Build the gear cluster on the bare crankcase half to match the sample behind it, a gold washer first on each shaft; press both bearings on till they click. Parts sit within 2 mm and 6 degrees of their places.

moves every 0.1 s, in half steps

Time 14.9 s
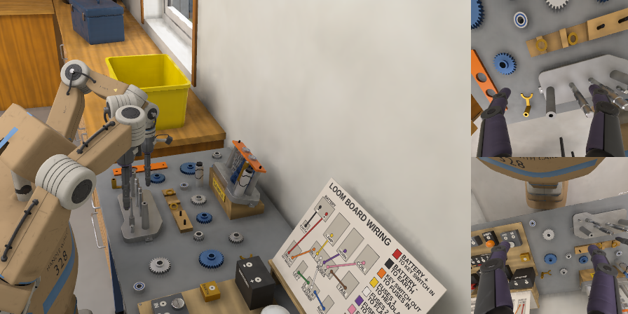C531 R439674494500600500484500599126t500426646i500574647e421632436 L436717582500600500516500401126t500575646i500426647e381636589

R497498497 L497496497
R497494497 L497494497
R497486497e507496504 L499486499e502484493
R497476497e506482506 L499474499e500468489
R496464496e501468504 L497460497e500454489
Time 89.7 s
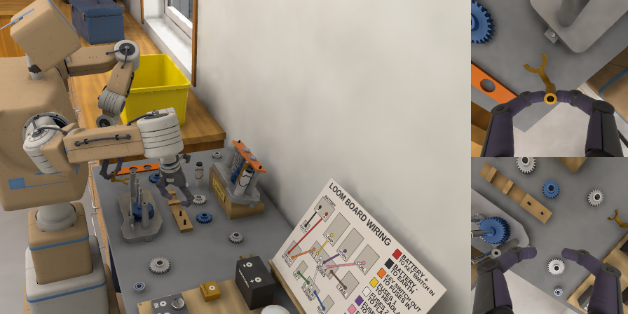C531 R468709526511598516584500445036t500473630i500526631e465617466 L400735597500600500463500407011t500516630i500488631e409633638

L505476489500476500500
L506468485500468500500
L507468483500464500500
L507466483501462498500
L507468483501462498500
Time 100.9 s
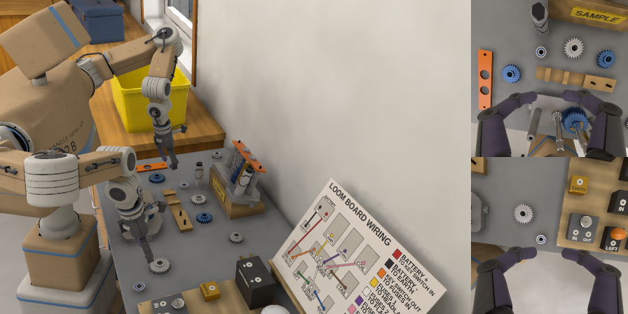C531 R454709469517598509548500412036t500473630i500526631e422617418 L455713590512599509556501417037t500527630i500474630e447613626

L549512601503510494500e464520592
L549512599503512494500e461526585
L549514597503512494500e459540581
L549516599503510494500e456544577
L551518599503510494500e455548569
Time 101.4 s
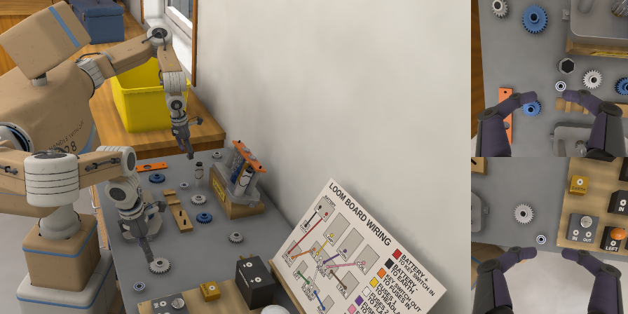C531 R454709469517598509548500412036t500473630i500526631e422617418 L467716613516598510549501413037t500527630i500474630e436621649

L551518597503510494500e458548557
L549520597503510494500e461548547
L546522594503510492500e467540534
L548526593501512492500e471536527
L548528593501512494500e480530518
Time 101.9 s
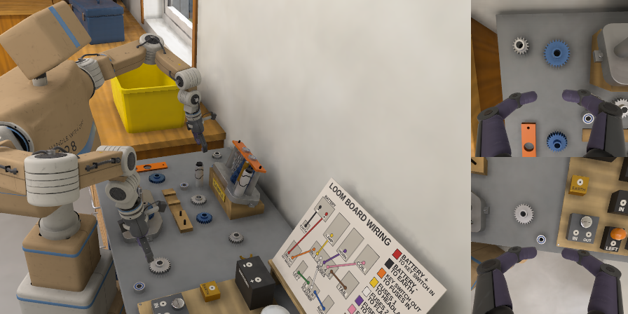C531 R454709469517598509548500412036t500473630i500526631e422617418 L480723638521597510541501409037t500527630i500474630e426632661

L548530591503510494500
L550536589503510492500
L545542582501510492500
L537548566501508492500
L529550549501506494500
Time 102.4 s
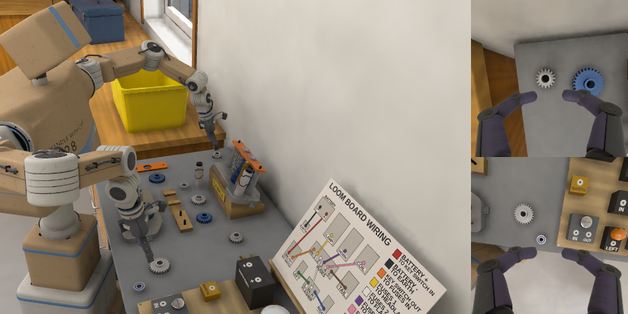C531 R454708470517598509548500412036t500473630i500526631e422617418 L493735663526596509532500405037t500527630i500474630e427639661

L517538524
L507526507
L502512496
hold
L499498494500502498500
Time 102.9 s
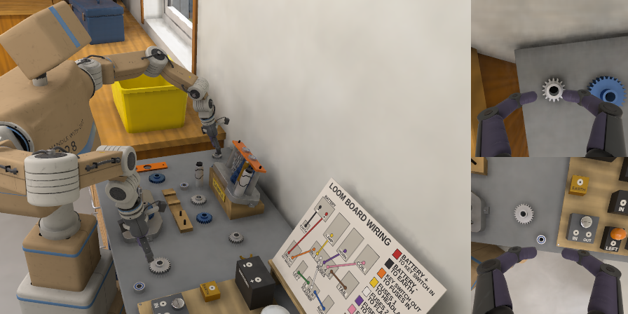C531 R454708470517598509548500412036t500473630i500526631e422617418 L495741667528596509531500405037t500527630i500474630e429643659

hold
hold
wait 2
L498494496
L499494494
L499494494
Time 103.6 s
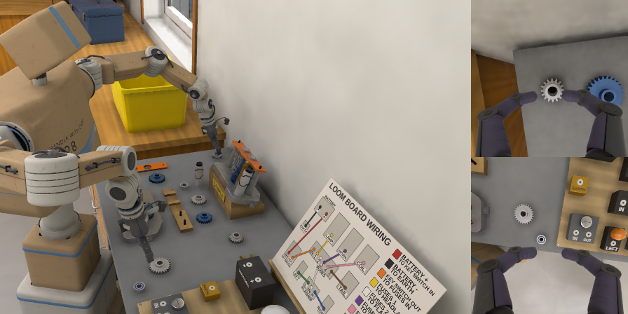C531 R454708470517598509548500412036t500473630i500526631e422617418 L495741667528596509530500405037t500527630i500474630e429643659

hold
hold
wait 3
L497508494500498500500t500493500i500505500
L499518492
L499520492i500505500
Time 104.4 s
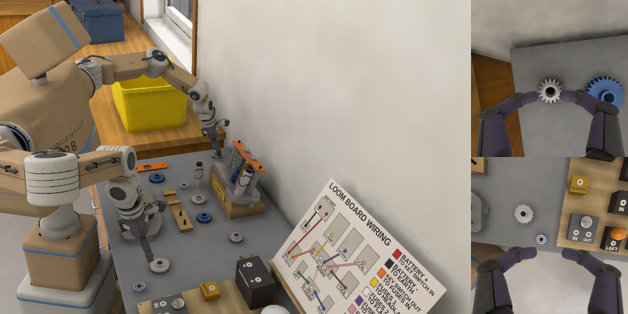C531 R454708470517598509548500412036t500473630i500526631e422617418 L496744666528596509531500405029t500522630i500477630e430644658

L498514496502500500500i500505500
L498506498i500505500
Lt500499500i500505500
Lt500497500i500500501
Lt500501500i500501500
Lt500496497i500509496
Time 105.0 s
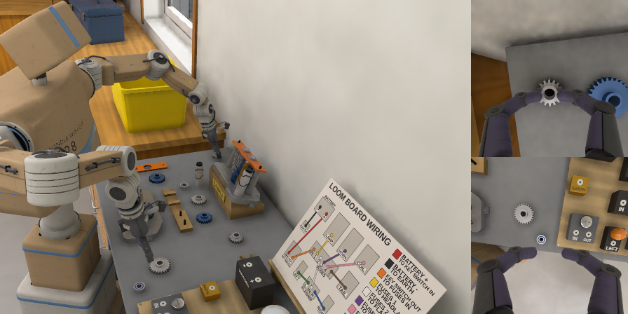C531 R454708470517598509548500412036t500473630i500526631e422617418 L496746666528596510531500405022t500520631i500481631e431646657

Lt500491494i500518490
Lt500486491i500522486
Lt500487493i500520488
Lt500485492i500522487
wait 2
L496494498
L496484498
L498470498
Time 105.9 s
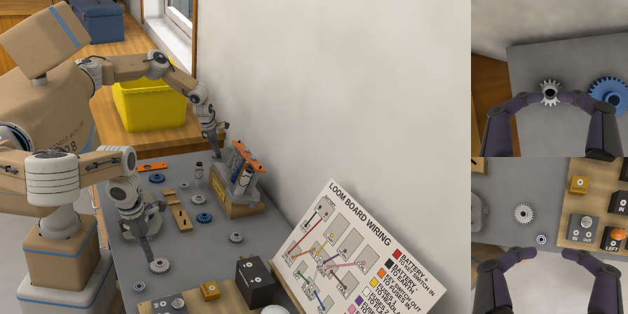C531 R454709470517598509548500412036t500473630i500526631e422617418 L496746666528596509531500405018t500518630i500484630e431645657

L498458498
L498454498
L498468498
hold
hold
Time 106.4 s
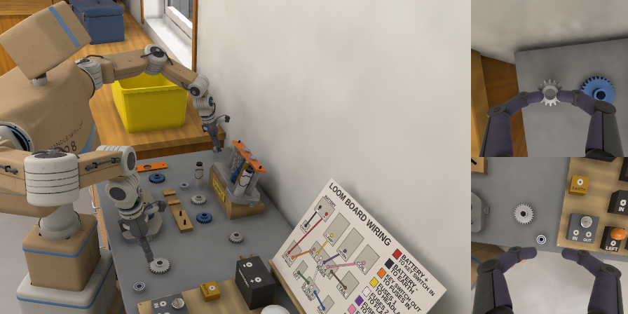C531 R454708470517598509547500412036t500473630i500526631e422617418 L496738666528595509531500405018t500518630i500484631e429641659

hold
hold
hold
L486488483500494500500
L476482466500488500500
L461474442500480500500
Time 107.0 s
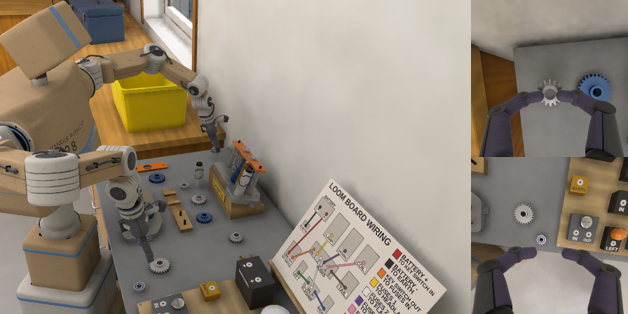C531 R454708470517598509548500412036t500473630i500526631e422617418 L494737663528596511535500406018t500518630i500484631e427640660

L450468425500474500500
L442464414500470500500
L442464412500470500500
L442464410498470502500e526480479
L440466410498468502500
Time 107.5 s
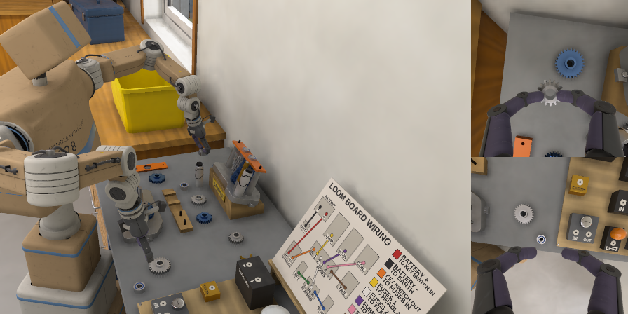C531 R454708469517598509547500412036t500473630i500526631e422617418 L482730645526595516555500416018t500518630i500484631e427637661

L440464408500468502500
L440466408500468502500e558464443
L442466410500468502500e566444424
L438464410500468504500e566436408
L438464408500468504500e561434395
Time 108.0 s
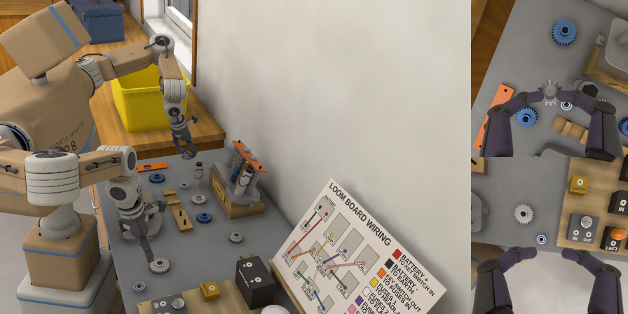C531 R454708470517598509548500412036t500473630i500526631e422617418 L466721619520595522577499436018t500518630i500484631e440626646

L438468412500468502500e551440392
L438468412500468502500e539440381
L436468412500468504500e529448380
L436468410500468504500e520460385
L436470408500466502500e512472392
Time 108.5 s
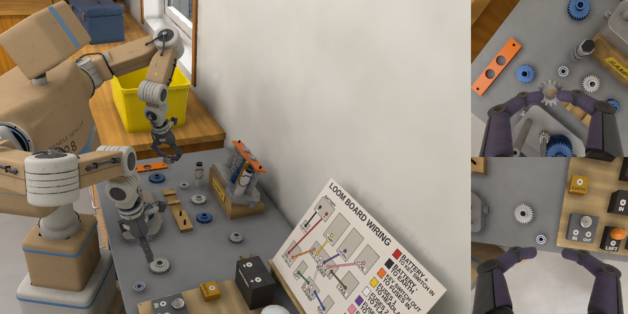C531 R454708469517598509548500412036t500473630i500526631e422617418 L451713597513596527592499460018t500518630i500484630e450612617

L438472408500466502500e498468392
L438472408500468502500e487462395
L436474408500468502500e483470401
L438478412498468502500e483484417
L445486419498470502500e486496429
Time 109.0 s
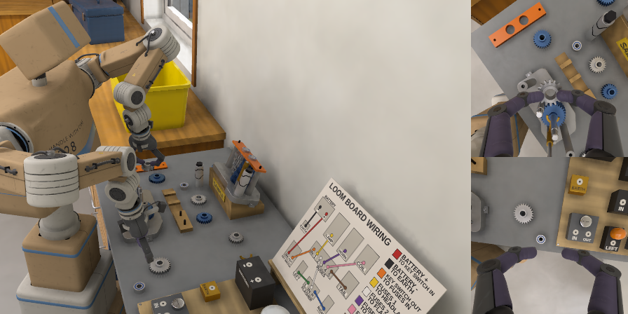C531 R454709469517598509548500412036t500473630i500526631e422617418 L435707574505595529599499487018t500518630i500484630e447605591

L455496437498476502500e492510445
L470508461500486502500
L484514482500494502500
L493510495498498502500
L496502500
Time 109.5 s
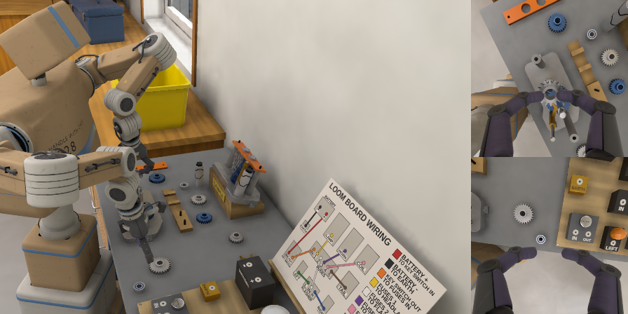C531 R454709469517598509547500412036t500473630i500526631e422617418 L429709564500595530600500499018t500519630i500484630e446608582

hold
hold
hold
hold
L498498504
L499500508
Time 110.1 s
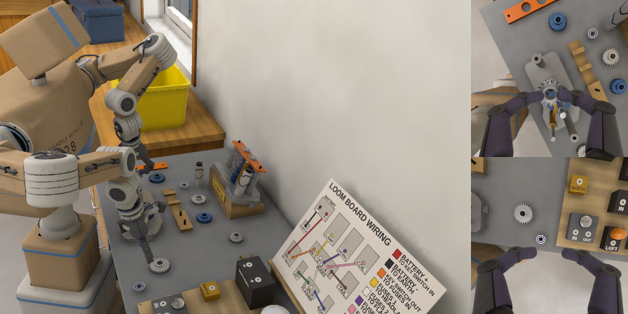C531 R454709469517598509547500412036t500473630i500526631e422617418 L429709565500596529600500499018t500519630i500484630e446608582

hold
L496498504
hold
hold
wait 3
L498504502498502496500
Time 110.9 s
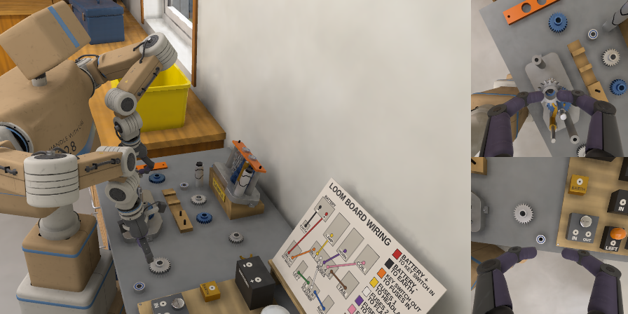C531 R454709469517598509548500412036t500473630i500526631e422617418 L429709565500596529600500499018t500519630i500484630e447608582

L498510502497506492500
L496518504497504494500
L496522502
L498524502
L498528502
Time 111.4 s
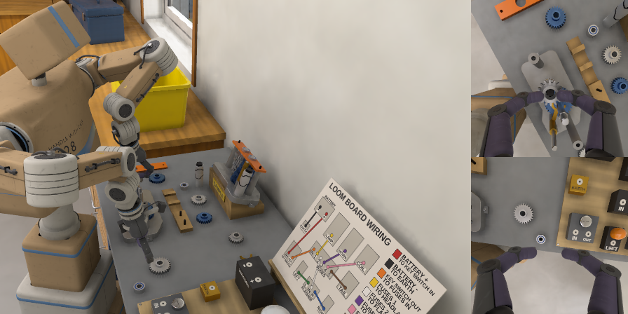C531 R454709469517598509548500412036t500473630i500526631e422617418 L429714565504596528600497497018t500519630i500484630e447612580

L498540502
L496554502
L498558502
L498554502
L498540502498500500500
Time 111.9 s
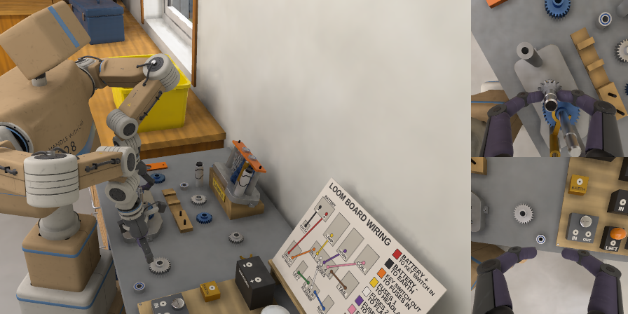C531 R454709469517598509548500412036t500473630i500526631e422617418 L429727565503596528600497497018t500519630i500484630e450623576

L498524502
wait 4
L498498502
hold
hold
L498504502
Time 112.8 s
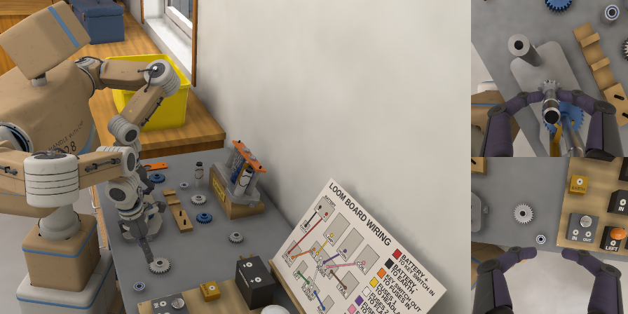C531 R454709469517598509548500412036t500473630i500526631e422617418 L429731565503596527600498497018t500519631i500484630e450627576

L498512502500500502500
L498516502
L498514502
hold
hold
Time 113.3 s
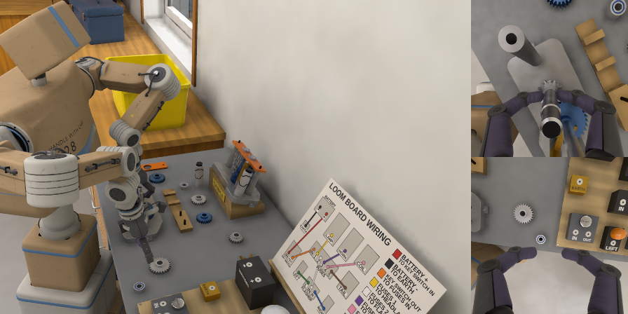C531 R454709469517598509548500412036t500473630i500526631e422617418 L429734565502596528600499497018t500519631i500484630e451630575

L498498502
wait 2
Lt500492496i500512494
L498496502t500501500i500501500
L498494502t500502500i500498500
L498490502t500504500i500496500
L498476502t500509500i500489500
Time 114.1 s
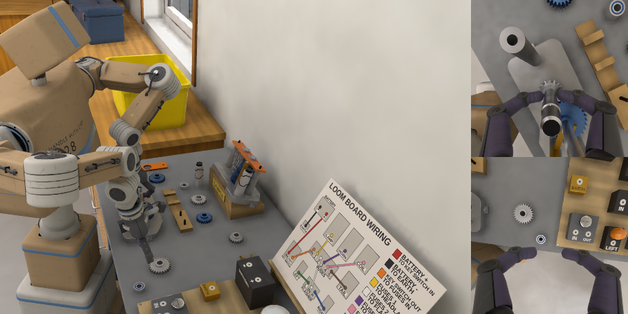C531 R454709469517598509548500412036t500473630i500526631e422617418 L429734565502596527600498496019t500520631i500484631e451629576

L498456502t500507500i500491500
L498428502
L500410504500502500500
L512416517502510500500t500500499
L526438533502520500500
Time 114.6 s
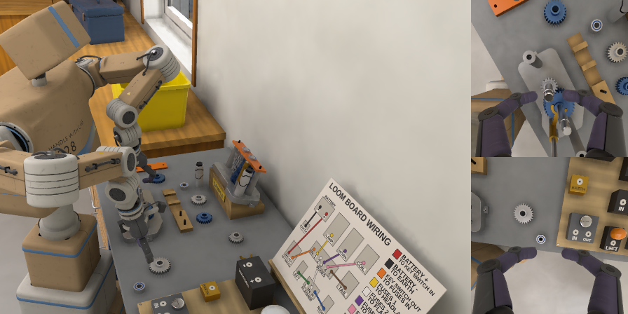C531 R454709469517598509548500412036t500473630i500526631e422617418 L430717566504596527600498494037t500527630i500474631e449615581

L539460548504530502500t500499500
L546476557504536502500
L551488561504538500500
L551494561504538498500
L551496561504538498500
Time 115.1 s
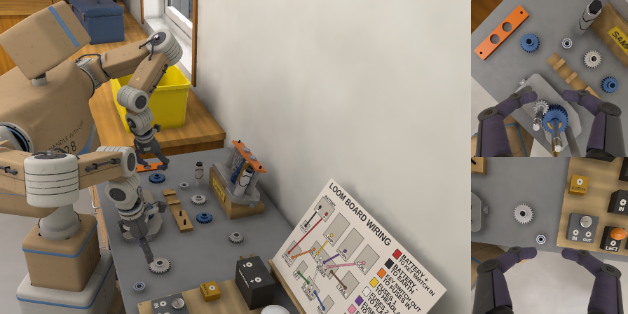C531 R454709469517598509548500412036t500473630i500526631e422617418 L441711578511596528594499467036t500527630i500474631e450608596

L551498561504538498500
L553500561504538498500
L551502561504538498500
L551504561502540498500
L551506559502540498500e487510582
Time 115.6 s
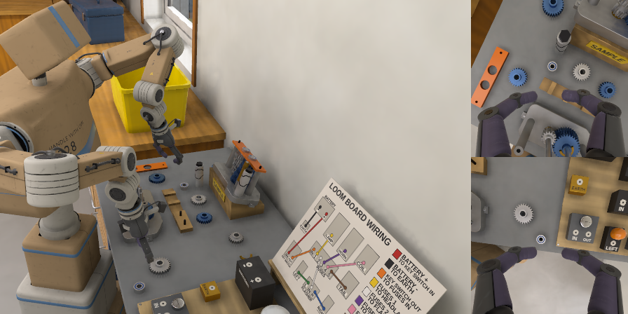C531 R454709469517598509548500412036t500473630i500526631e422617418 L456712595521595524576499435036t500526630i500474631e449610616

L553508561502538496500
L553508559504538496500
L550508557502538496500e472536596
L550510557502540496500e464546598
L551512561502540496500e456556599
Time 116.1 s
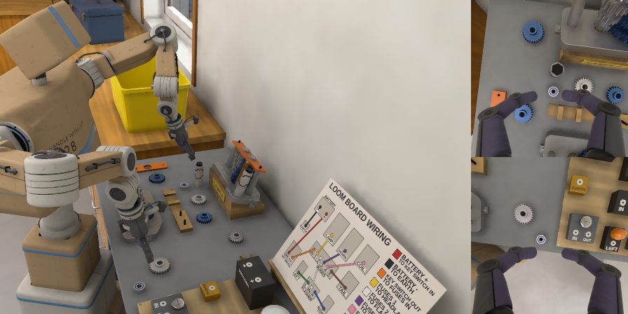C531 R454709469517598509548500412036t500473630i500526631e422617418 L471715610530594517550499413036t500526630i500474631e442616639

L551514559502540496500e451560590
L550514557502538496500e448564580
L551518559502538496500e447562568
L551520559501538494500
L552522557501540494500
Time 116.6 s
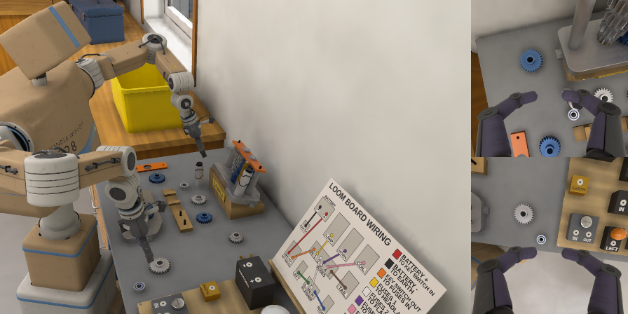C531 R454709469517598509548500412036t500473630i500526631e422617418 L483719624536593508522500402036t500526630i500474631e429631658

L552524555499540494500
L552530555500540496500
L550538555499538494500
L548548549499536494500
L532558533500526496500
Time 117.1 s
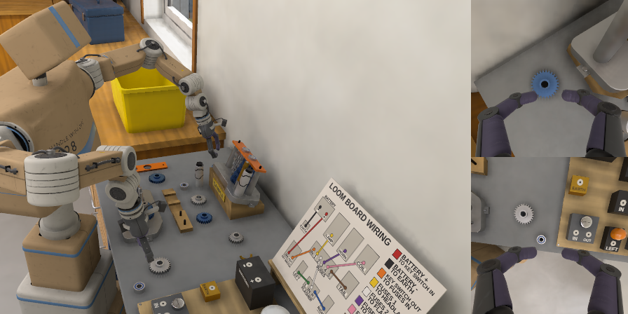C531 R454708470517598509548500412036t500473630i500526631e422617418 L498730640539592494485500401036t500526630i500474631e426637662

L518558514500516496500
L506548501
L501532494
L497514494
hold
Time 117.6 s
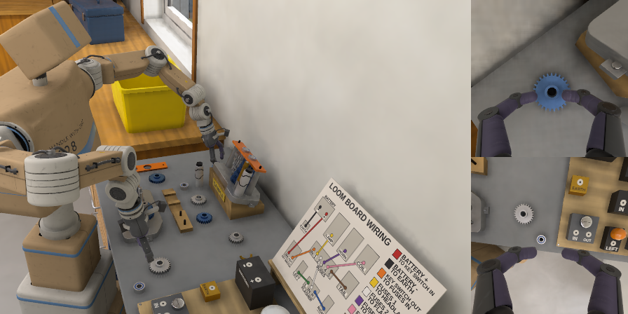C531 R454708470517598509548500412036t500473630i500526631e422617418 L500741642540591492478500402036t500526630i500474631e429643659

hold
hold
hold
L499496492
hold
hold
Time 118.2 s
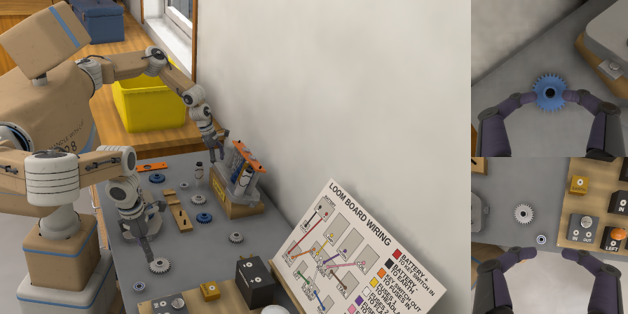C531 R454708470517598509548500412036t500473630i500526631e422617418 L500741642540591491478500402036t500526630i500474631e429643659

hold
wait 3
L496508496t500495500i500505500
L496518496
L496520496i500505500
L496514498500500500500t500498500i500505500
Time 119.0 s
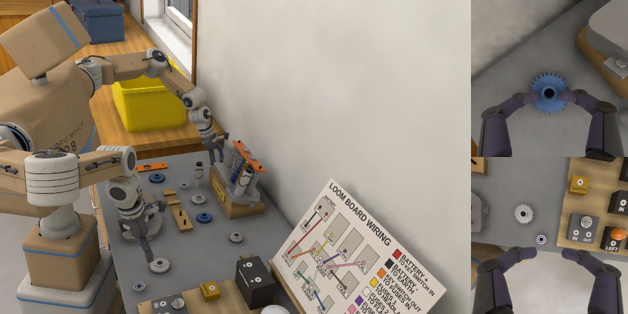C531 R454708470517598509548500412036t500473630i500526631e422617418 L500744641540591491478500402027t500522630i500478631e430644658

L496508498t500498500i500505500
Lt500498500i500505500
Lt500497500i500499500
Lt500496500i500499500
Lt500498499i500505498
Lt500494496i500515493
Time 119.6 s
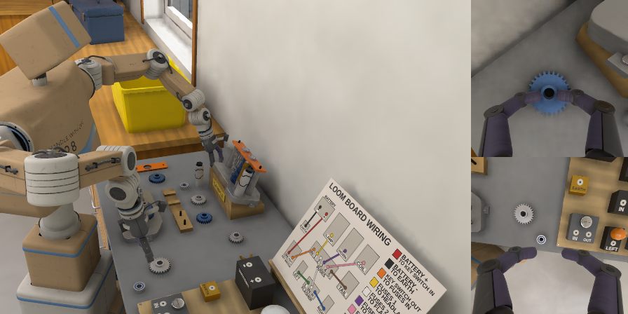C531 R454708469517598509548500412036t500473630i500526631e422617418 L500746641540591491479500402020t500519630i500482631e430645658

Lt500489492i500523487
Li500521488
Lt500488493i500520489
Lt500491495i500515492
Lt500494497i500512495
L498494498
L498482498
L498468498
L500456498t500493495i500512493
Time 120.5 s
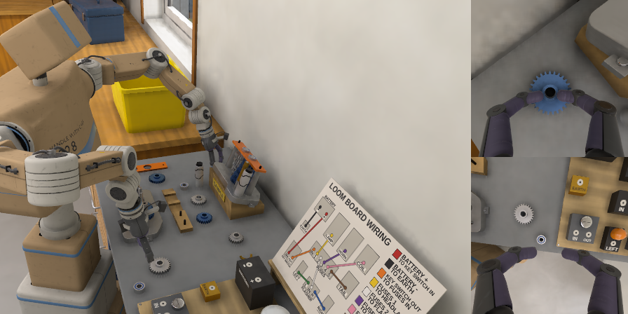C531 R454709470517598509548500412036t500473630i500526631e422617418 L500743641540591491478500402019t500519631i500483631e429644659

L498456498t500491495i500514492
L498468498t500492495i500512493
Lt500493496i500511494
hold
L500494498t500492495i500513492
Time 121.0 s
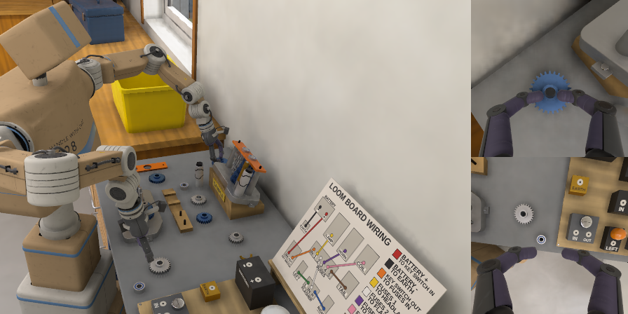C531 R454708470517598509548500412036t500473630i500526631e422617418 L500738641540591491479500402019t500519630i500483631e428641660

L498490498t500489494i500517490
L498474498t500488493i500519489
L498454496t500487492i500521487
Re502500502 L492426485500504500500t500485490i500522485e491464507
L482412468500508500500
